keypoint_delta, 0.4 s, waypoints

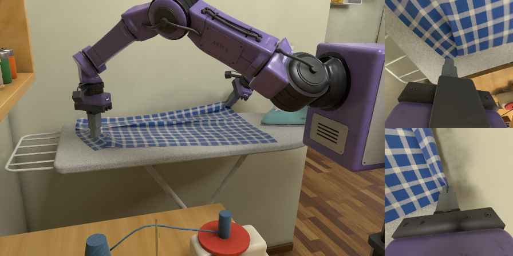R 170 331 1316, -42 78 46, -17 -56 81, 3. L -281 326 883, 1 100 0, 95 -1 -30, 0. Camera 1256, 1 32 95, 100 -3 0

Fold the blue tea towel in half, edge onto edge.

R500500500499498504500503497 L504537497
